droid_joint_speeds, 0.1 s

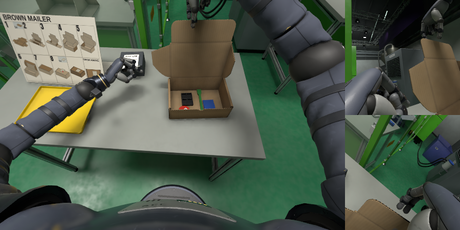R joints 84 13 -58 78 46 -93 46, 656 -27 1127, 3 0 -100, 99 10 3, 34, tips 15 23 124, 24 72 125, 6 72 125, -10 40 66, -22 39 60. L joints 30 51 -46 89 -3 25 87, 597 170 946, 35 -82 -47, -65 15 -74, 0, tips 21 -44 80, 17 -47 124, 6 -43 75, -10 -40 66, -22 -39 60. Torso joints 695. Camera 119 4 1391, 52 3 -85, 6 -100 0

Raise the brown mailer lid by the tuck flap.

[-0.05, 0.01, -0.01, -0.01, 0.00, 0.01, 0.00, 0.65, 0.000, 0.000, 0.000, 0.000, 0.000, 0.000, 0.000, 0.000, 0.000, 0.000, 0.000, 0.000, 0.000, 0.000, 0.000, 0.04, -0.26, 0.05, -0.22, 0.23, -0.14, 0.19, 1.00, 0.000, 0.000, 0.000, 0.000, 0.000, 0.000, 0.000, 0.000, 0.000, 0.000, 0.000, 0.000, 0.000, 0.000, 0.000, -0.001]
